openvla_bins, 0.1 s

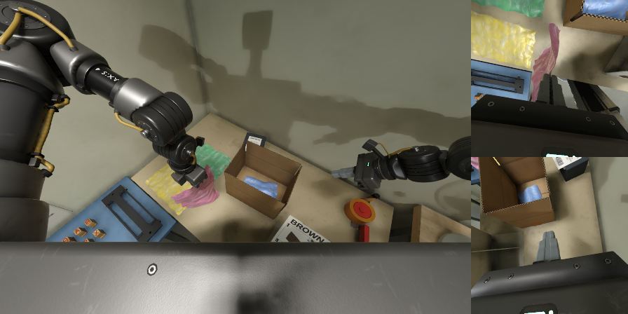R 364 62 569, -50 22 84, 50 -72 48, 0. L -140 90 538, 0 56 83, 81 49 -33, 3. Base. Head 0 56. Camera 784, 0 -56 -83

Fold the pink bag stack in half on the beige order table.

128 128 128 128 128 128 0 113 118 129 128 128 128 0 128 128 128 128 128
